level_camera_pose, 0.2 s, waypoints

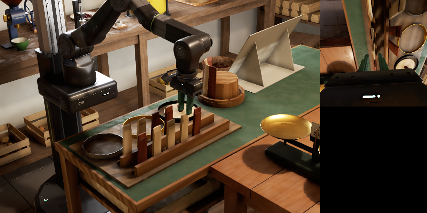R 59 755 1476, -5 100 6, -67 -8 74, 27. Base. Camera 936, -2 45 89, 100 4 0
R515689619495600506433492574027 B500500500

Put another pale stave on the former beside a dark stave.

R514693619
